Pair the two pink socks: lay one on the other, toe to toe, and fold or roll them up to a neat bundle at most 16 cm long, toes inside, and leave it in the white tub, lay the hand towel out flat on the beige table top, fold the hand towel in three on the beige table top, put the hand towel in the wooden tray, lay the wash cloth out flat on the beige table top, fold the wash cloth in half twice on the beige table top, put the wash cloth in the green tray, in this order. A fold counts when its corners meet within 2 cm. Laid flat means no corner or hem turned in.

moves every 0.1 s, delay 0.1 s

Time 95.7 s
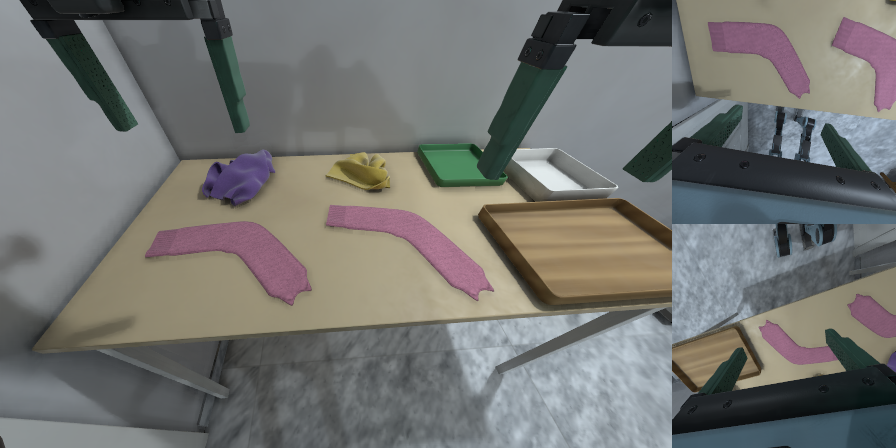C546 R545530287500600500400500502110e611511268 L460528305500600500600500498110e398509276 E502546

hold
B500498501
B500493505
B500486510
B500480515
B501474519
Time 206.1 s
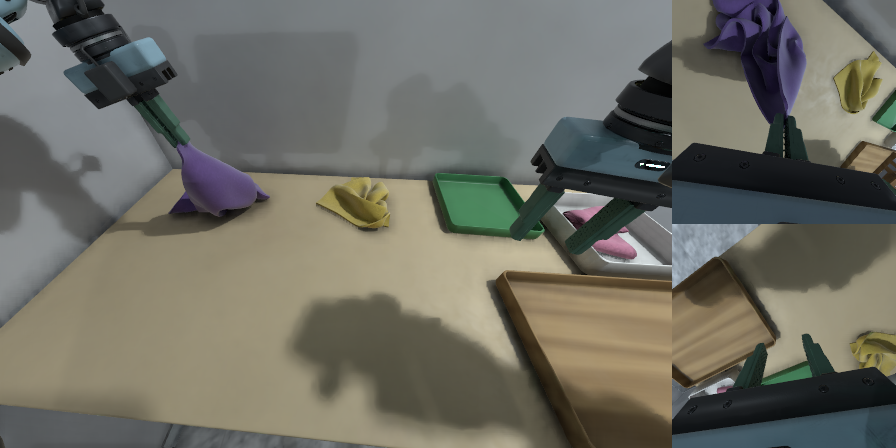C546 R562557292500600500406500534049e628525257 L435545339530595506594470515004e385523274 E502546

L522461489501493491500
L521461490502493491500e501485495
L520463491502494491500
L520462492501494492500
L520461493501494492500
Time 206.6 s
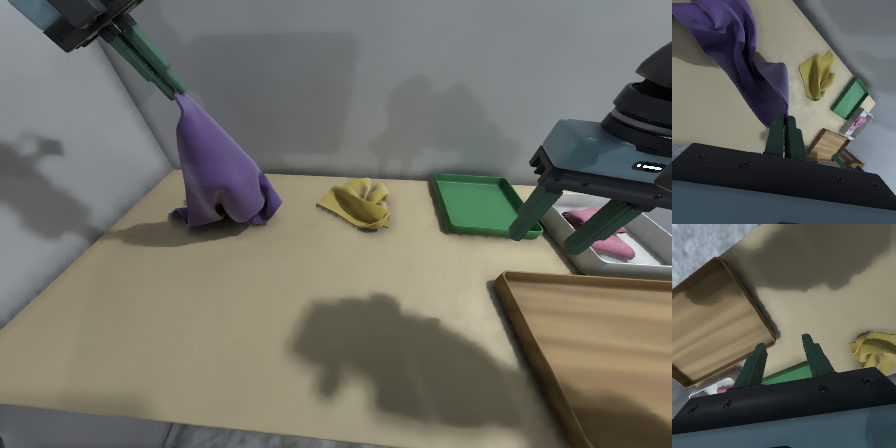C546 R562557292500600500406500534049e628525257 L445527335542590512586456525004e386518272 E502546

L519461492502495492500
L518463491503495492500
L519464490503495492500e504485495
L521464490503495491500
L521463490503495491500
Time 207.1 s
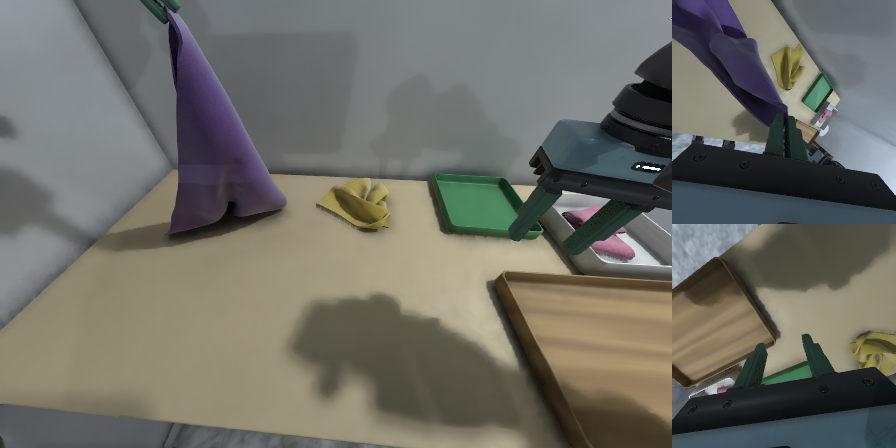C546 R562558292500600500406500534049e628525257 L457504329554581522575441531004e390509271 E502546

L520464491503495492500e509491501
L520463490504495492500e511493503
L521464490504495492500e512494504
L521465490504495492500
L522466490504495492500e512491501
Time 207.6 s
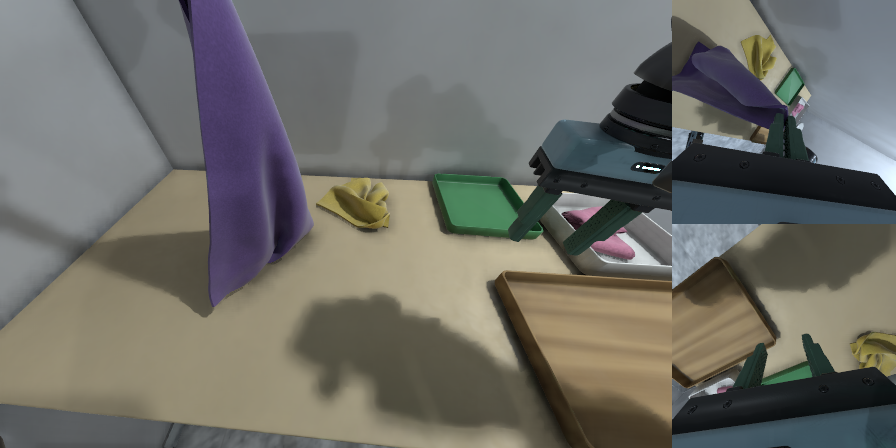C546 R562557292500600500406500534049e628525257 L467486325562572532564430533004e395505271 E502546

L520468491505495492500
L520470492504495493500e515493504
L518471491504496493500
L517473492504497494500e513493502
L515476491504497495500e513494502
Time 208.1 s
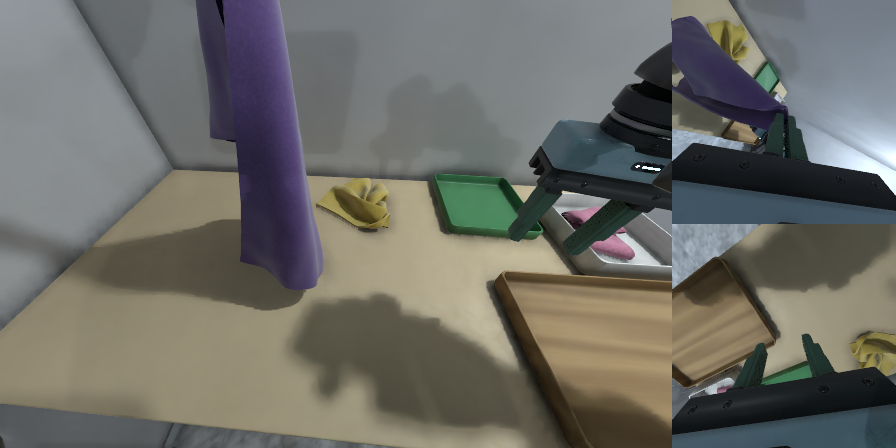C546 R562558292500600500406500534049e628525257 L479468319568559543550419532004e404499273 E502546

L514480492503497495500
L512483494503498496500e510496500
L509485495503498496500
L507489496502499497500
L505491496502499498500e506498501
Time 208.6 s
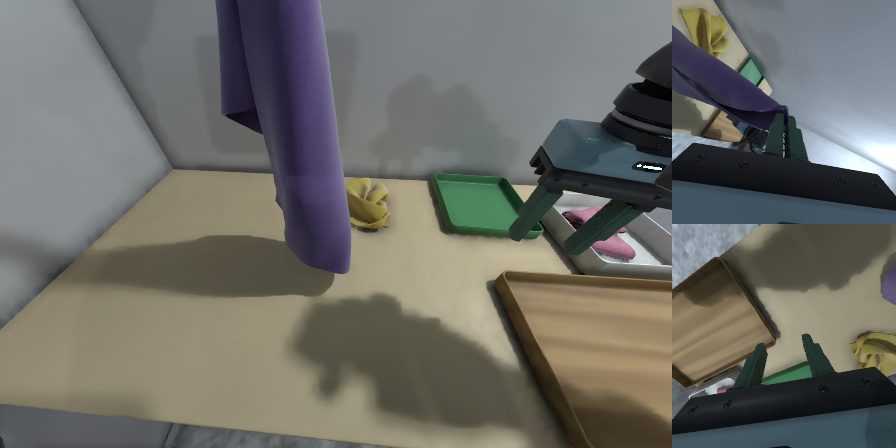C546 R562557292500600500406500534049e628525257 L485459316570552549543415530004e409495272 E502546

L504494498501499498500
L504497501e506502504
L502498501
hold
hold
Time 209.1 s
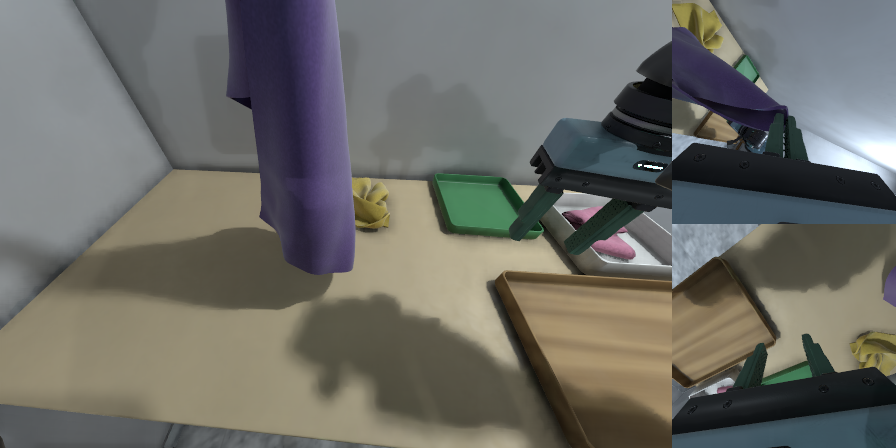C546 R562557292500600500406500534049e628525257 L486457315571550550541414529004e411496274 E502546

hold
E502497
E511479
E524451
E537427
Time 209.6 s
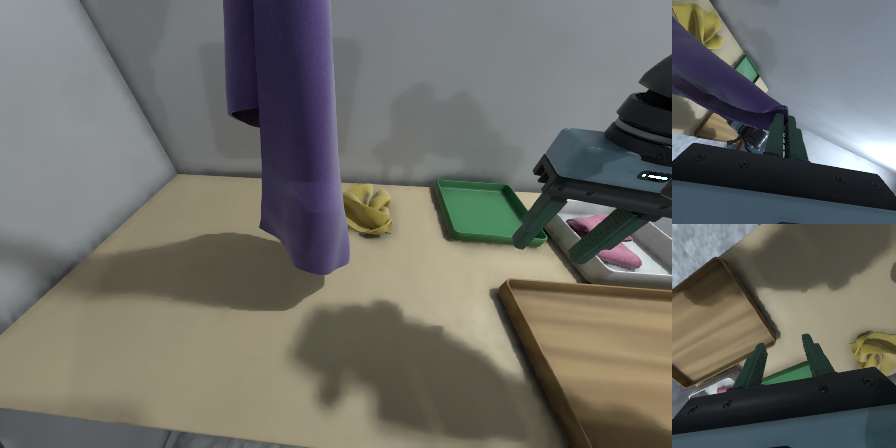C541 R565559289500600500407500538049e629527251 L490459315573550547542414528004e413497277 E504541

E540422
E531439
hold
hold
hold
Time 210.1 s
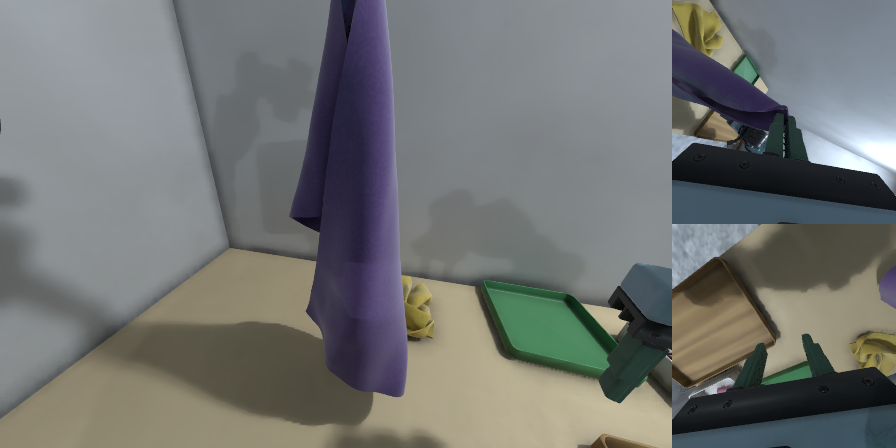C524 R574566278500600500414500551049e631534231 L503466315579550535546414521004e422504288 E512524

hold
hold
hold
hold
hold
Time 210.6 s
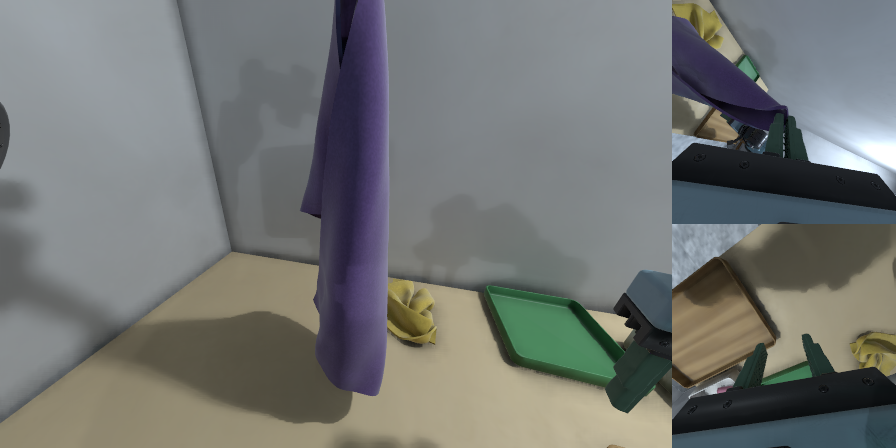C524 R574566277500600500414500552049e631534231 L503466315579550535546414521004e422505289 E513524

hold
hold
hold
hold
hold
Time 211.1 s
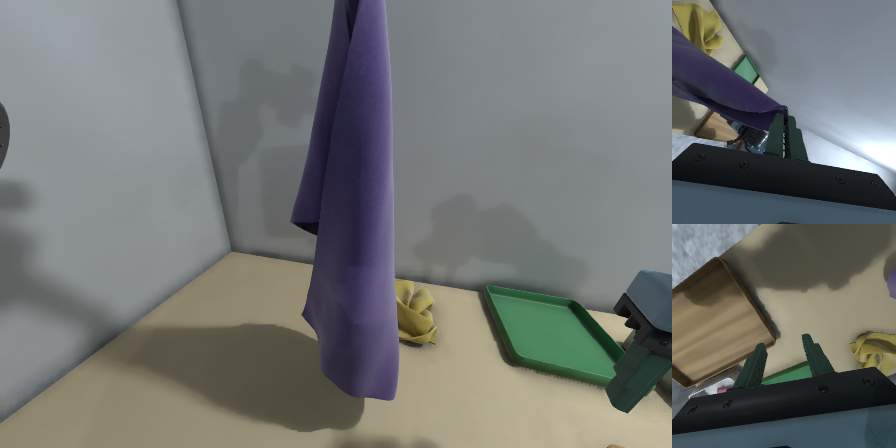C524 R574566277500600500414500552049e631534231 L503466315579550535546414521004e422505289 E513524

hold
hold
hold
hold
hold
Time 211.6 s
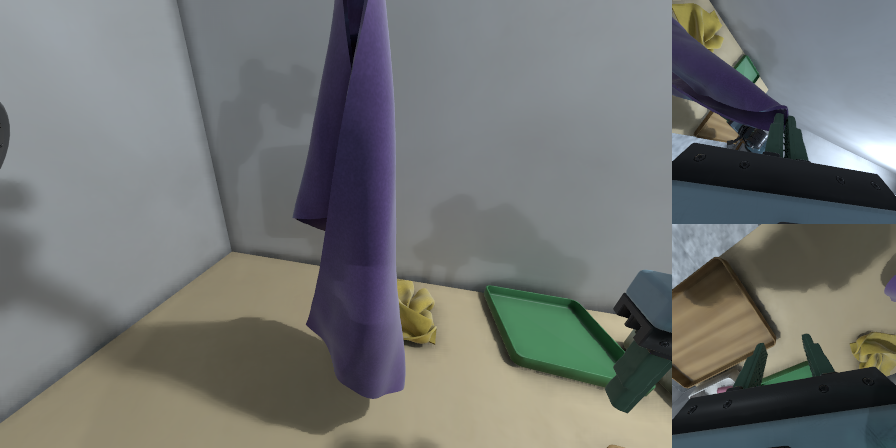C524 R574566277500600500414500552049e631534231 L503466315579550535546414521004e422505289 E513524

hold
hold
hold
hold
hold
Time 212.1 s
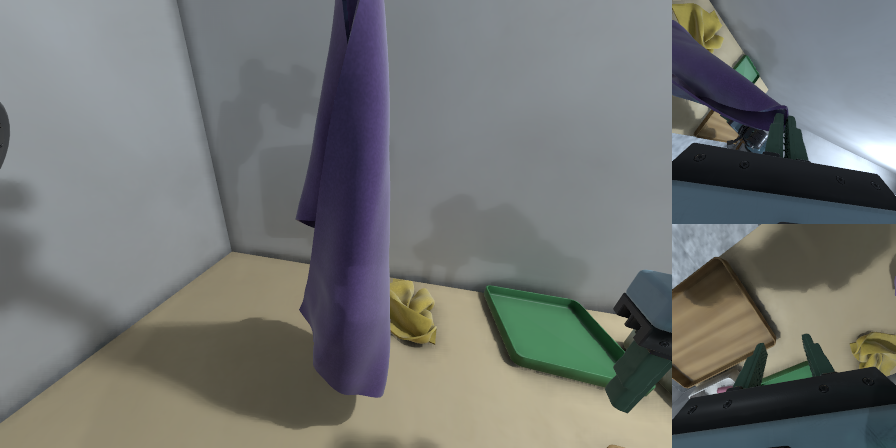C524 R574566277500600500414500552049e631534231 L503466315579550535546414521004e422505289 E513524

hold
hold
hold
hold
hold
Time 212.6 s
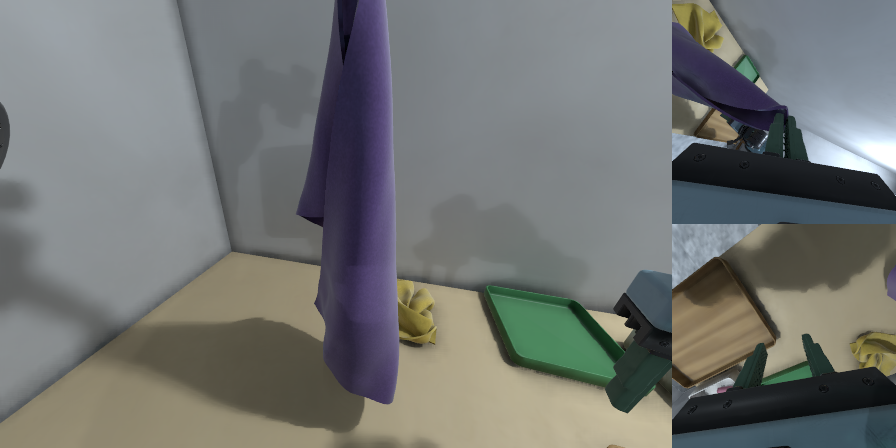C524 R574566277500600500414500552049e631534231 L503466315579550535546414521004e422505289 E513524

hold
hold
hold
hold
hold
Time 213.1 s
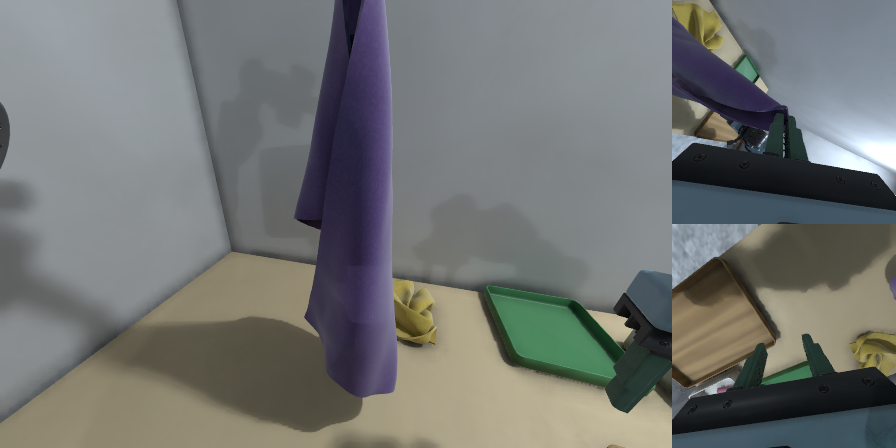C524 R574566277500600500414500552049e631534231 L503466315579550535546414521004e422505289 E513524

hold
hold
hold
hold
hold
